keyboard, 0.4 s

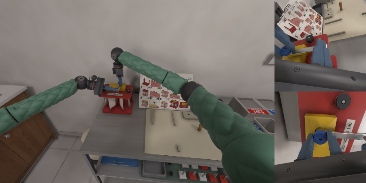R -125 463 753, 0 100 1, 20 1 -98, 29. L -155 458 649, 95 31 8, -11 54 -83, 0. Base. Camera 1562, 0 59 81, 100 0 0

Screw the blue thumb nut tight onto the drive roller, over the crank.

R> q14 z12
